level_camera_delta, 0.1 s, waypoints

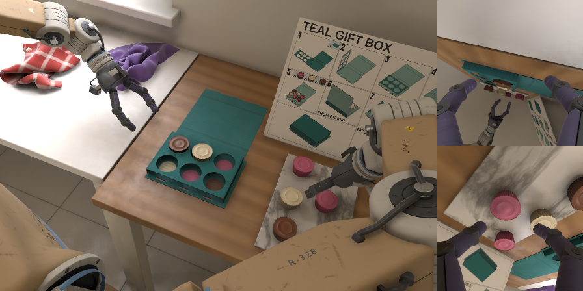R 273 634 435, -12 95 29, -92 0 -38, 64, tips 0 -41 146, 0 40 146. L -149 667 655, 62 63 -47, 37 29 88, 93, tips 0 55 146, 0 -55 147. Base. Camera 710, 5 76 65, 100 -6 0

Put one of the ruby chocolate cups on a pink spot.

R512501494499500500501t500500500i500501500 L500500500500500500502t500501500i500500500 B500500500
